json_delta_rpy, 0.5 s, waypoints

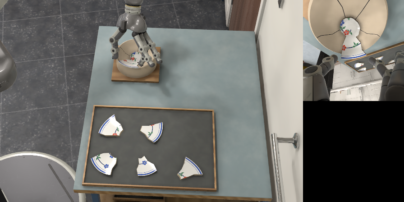R 599 -22 907, -37 -37 -85, 46 -87 18, 93, tips 0 -60 176, 30 119 162, 0 57 178, -30 119 162. Base. Camera -72 -1168 2359, 34 50 -79, 83 -56 0

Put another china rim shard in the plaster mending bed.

{"arm": {"position": {"x": -0.4, "y": -0.5, "z": 31.5}, "rotation": {"roll": 0.0, "pitch": 0.1, "yaw": 0.0}, "grip": 0.62, "thumb": {"thumb_x": 0.0, "thumb_y": 0.0, "thumb_z": -0.4}, "index": {"index_x": 0.0, "index_y": 4.9, "index_z": -4.4}, "middle": {"middle_x": 0.0, "middle_y": 0.5, "middle_z": 0.0}, "ring": {"ring_x": 0.0, "ring_y": 5.1, "ring_z": -4.6}}, "base": {"forward": 0.1, "left": 0.0, "turn_left": 0.0}}
